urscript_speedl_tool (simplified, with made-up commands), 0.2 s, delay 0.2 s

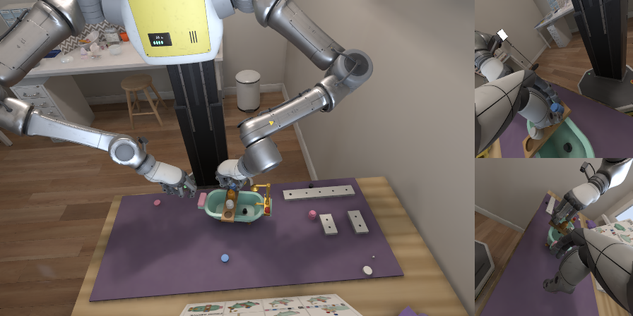R -229 660 488, 0 100 1, 99 0 -14, 57, tips 13 14 134, 26 87 136, 7 87 135, -11 44 71. L -50 656 505, -3 100 1, 90 3 -44, 18, tips 15 -32 135, 26 -66 136, 7 -66 136, -11 -47 60. Base. Camera 780, -4 72 69, 100 5 0

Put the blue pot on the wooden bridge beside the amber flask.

right: speedl(in_tool([0.000, 0.000, 0.000, 0.00, 0.00, 0.00]), a=5)
right: rq_move(115)
right: set_thumb([0.000, 0.000, 0.000])
right: set_index([0.000, 0.000, 0.000])
right: set_middle([0.000, 0.000, 0.000])
right: set_ring([0.000, 0.000, 0.000])
left: speedl(in_tool([0.002, -0.002, -0.020, 0.00, 0.00, 0.00]), a=5)
left: rq_move(197)
left: set_thumb([-0.004, 0.018, 0.001])
left: set_index([0.000, -0.019, 0.000])
left: set_middle([0.000, -0.022, 0.001])
left: set_ring([0.000, 0.000, 0.000])
set_base([0.000, 0.000, 0.00])
